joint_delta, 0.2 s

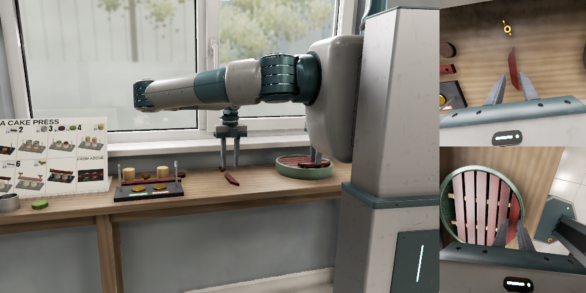R joints 73 29 -82 122 -103 97 -8, 476 -80 76, 0 0 -100, -99 -16 0, 24. L joints 79 57 -89 123 80 -86 74, 494 284 69, 0 0 -100, 13 -99 0, 40. Torso joints 655. Base. Camera -671 491 401, 97 -14 -21, -14 -99 0

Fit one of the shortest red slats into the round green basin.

R500501500500500500499476 L500498500500499499501500 B500500500
